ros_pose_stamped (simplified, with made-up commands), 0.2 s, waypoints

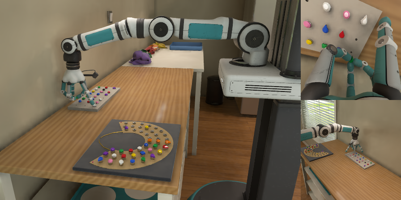R 823 50 44, 3 1 -100, 59 80 3, 9, tips 0 -12 132, 99 -32 141, 7 10 132, -8 10 132, -92 -30 144. Base. Camera 257 1076 444, 18 -92 -34, -98 -19 -1
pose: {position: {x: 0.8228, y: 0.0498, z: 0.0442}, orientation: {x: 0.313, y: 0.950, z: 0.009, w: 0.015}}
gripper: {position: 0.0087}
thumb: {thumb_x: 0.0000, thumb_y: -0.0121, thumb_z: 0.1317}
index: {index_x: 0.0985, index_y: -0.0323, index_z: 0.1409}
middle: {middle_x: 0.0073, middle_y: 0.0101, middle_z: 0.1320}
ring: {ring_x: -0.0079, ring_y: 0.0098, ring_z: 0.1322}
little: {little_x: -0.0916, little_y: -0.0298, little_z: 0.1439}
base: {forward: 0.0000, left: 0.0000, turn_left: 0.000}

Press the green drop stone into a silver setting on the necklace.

pose: {position: {x: 0.8189, y: 0.0511, z: 0.0464}, orientation: {x: 0.313, y: 0.950, z: 0.005, w: 0.007}}
gripper: {position: 0.0000}
thumb: {thumb_x: 0.0000, thumb_y: -0.0030, thumb_z: 0.1246}
index: {index_x: 0.0988, index_y: -0.0318, index_z: 0.1404}
middle: {middle_x: 0.0022, middle_y: 0.0022, middle_z: 0.1259}
ring: {ring_x: -0.0010, ring_y: 0.0027, ring_z: 0.1251}
little: {little_x: -0.0898, little_y: -0.0290, little_z: 0.1445}
base: {forward: 0.0002, left: 0.0000, turn_left: 0.000}
